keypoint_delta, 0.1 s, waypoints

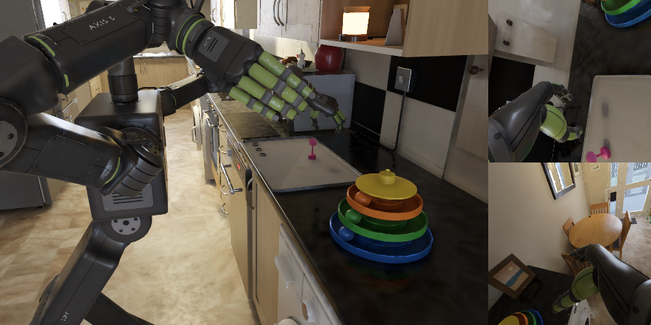R 61 96 527, 76 61 22, 28 0 -96, 96, tips 15 -12 123, 21 106 124, 4 106 125, -13 107 122, -28 104 102. L 283 353 1201, 24 87 43, -90 3 43, 57, tips 15 -11 124, 24 -83 125, 6 -83 126, -10 -40 66, -21 -39 59. Base. Camera 528, 0 37 93, 100 1 0

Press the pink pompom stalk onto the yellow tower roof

R500500501 L486553623485497500492497517t500501500i500499500m500500500r500500500l500500500 B500500500
